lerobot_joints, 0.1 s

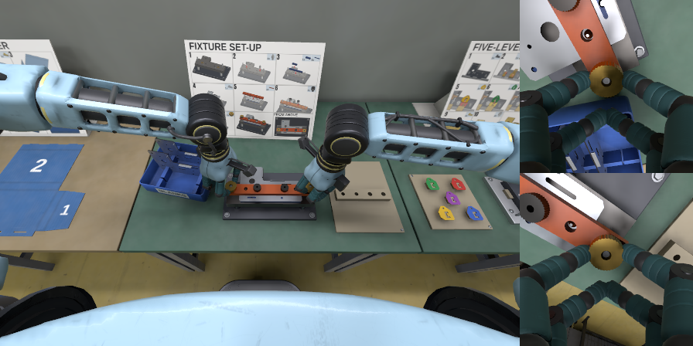R joints 80 51 -92 127 79 -86 133, 364 -141 102, 0 0 -100, 55 -84 0, 22, tips 18 -19 130, 19 19 131, -19 4 126, -19 -5 126. L joints 103 34 -115 117 -88 70 -126, 388 92 103, 0 0 -100, -90 44 0, 22, tips 19 19 130, 19 -19 130, -19 -5 125, -19 5 126. Torso joints 705. Base. Head 0 58. Camera 123 0 582, 53 0 -85, 0 -100 0
{"right_j1.pos": 80.4, "right_j2.pos": 50.6, "right_j3.pos": -92.4, "right_j4.pos": 126.6, "right_j5.pos": 79.0, "right_j6.pos": -85.6, "right_j7.pos": 133.3, "right_grip.pos": 19, "right_thumb_x.pos": 18.2, "right_thumb_y.pos": -18.9, "right_thumb_z.pos": 129.8, "right_index_x.pos": 18.6, "right_index_y.pos": 19.0, "right_index_z.pos": 130.5, "right_middle_x.pos": -18.6, "right_middle_y.pos": 4.4, "right_middle_z.pos": 126.4, "right_ring_x.pos": -18.6, "right_ring_y.pos": -5.3, "right_ring_z.pos": 126.3, "left_j1.pos": 103.1, "left_j2.pos": 34.0, "left_j3.pos": -114.8, "left_j4.pos": 116.9, "left_j5.pos": -88.1, "left_j6.pos": 69.9, "left_j7.pos": -125.8, "left_grip.pos": 20, "left_thumb_x.pos": 19.2, "left_thumb_y.pos": 19.2, "left_thumb_z.pos": 129.9, "left_index_x.pos": 18.6, "left_index_y.pos": -19.4, "left_index_z.pos": 130.4, "left_middle_x.pos": -18.6, "left_middle_y.pos": -4.8, "left_middle_z.pos": 125.4, "left_ring_x.pos": -18.6, "left_ring_y.pos": 5.0, "left_ring_z.pos": 125.8, "t1.pos": 705.2, "forward.pos": 0.0, "left.pos": 0.0, "turn_left.pos": 0.0, "pan.pos": 0.1, "tilt.pos": 58.2}

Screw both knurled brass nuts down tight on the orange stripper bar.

{"right_j1.pos": 79.8, "right_j2.pos": 50.2, "right_j3.pos": -91.8, "right_j4.pos": 127.0, "right_j5.pos": 78.7, "right_j6.pos": -86.0, "right_j7.pos": 145.9, "right_grip.pos": 6, "right_thumb_x.pos": 18.6, "right_thumb_y.pos": 8.6, "right_thumb_z.pos": 116.1, "right_index_x.pos": 18.6, "right_index_y.pos": -21.7, "right_index_z.pos": 104.5, "right_middle_x.pos": -18.6, "right_middle_y.pos": -22.2, "right_middle_z.pos": 106.2, "right_ring_x.pos": -18.6, "right_ring_y.pos": 21.2, "right_ring_z.pos": 106.6, "left_j1.pos": 102.6, "left_j2.pos": 33.6, "left_j3.pos": -114.2, "left_j4.pos": 116.1, "left_j5.pos": -88.1, "left_j6.pos": 70.2, "left_j7.pos": -138.6, "left_grip.pos": 7, "left_thumb_x.pos": 18.7, "left_thumb_y.pos": -7.9, "left_thumb_z.pos": 117.6, "left_index_x.pos": 17.6, "left_index_y.pos": 21.8, "left_index_z.pos": 104.4, "left_middle_x.pos": -18.6, "left_middle_y.pos": 19.1, "left_middle_z.pos": 108.8, "left_ring_x.pos": -18.6, "left_ring_y.pos": -18.6, "left_ring_z.pos": 109.0, "t1.pos": 705.3, "forward.pos": -0.1, "left.pos": -0.1, "turn_left.pos": 0.0, "pan.pos": 0.1, "tilt.pos": 58.2}
